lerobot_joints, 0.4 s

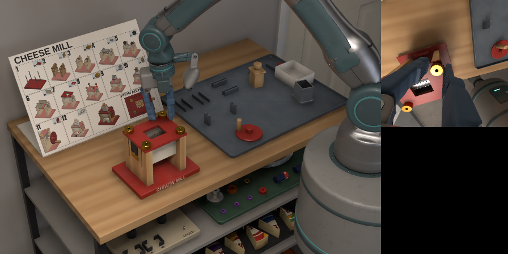R joints -36 36 100 -3 50 -112, 470 310 153, -6 -9 -99, -49 -87 10, 34. Torso joints 269. Base. Camera -759 1073 1165, 67 -46 -59, -56 -83 1
{"j1.pos": -36.1, "j2.pos": 35.6, "j3.pos": 100.0, "j4.pos": -2.7, "j5.pos": 49.9, "j6.pos": -112.5, "grip.pos": 38, "t1.pos": 269.1, "forward.pos": 0.0, "left.pos": 0.0, "turn_left.pos": 0.0}

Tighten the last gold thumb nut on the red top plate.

{"j1.pos": -37.1, "j2.pos": 35.2, "j3.pos": 100.7, "j4.pos": -7.3, "j5.pos": 47.4, "j6.pos": -144.5, "grip.pos": 38, "t1.pos": 269.0, "forward.pos": 0.0, "left.pos": -0.2, "turn_left.pos": 0.0}
